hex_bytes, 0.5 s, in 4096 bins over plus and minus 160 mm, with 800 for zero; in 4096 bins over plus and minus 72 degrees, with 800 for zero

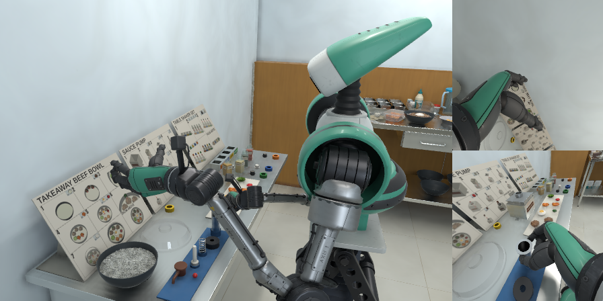R -26 688 1195, -70 70 14, 19 0 98, 15, tips 15 26 125, 16 66 125, 7 44 68, -10 40 60, -21 40 54. L -203 326 813, -34 -10 94, 91 -28 30, 96, tips 15 12 123, 21 -106 124, 4 -106 125, -13 -107 122, -28 -104 102. Base. Camera 797, 0 35 94, 100 -1 0

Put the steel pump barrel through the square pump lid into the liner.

A3F918678800800800FF88008008008008008008018087C77F58167D27F98197D4800800800800800800000800800800800800800800800800800800800800800800800800800
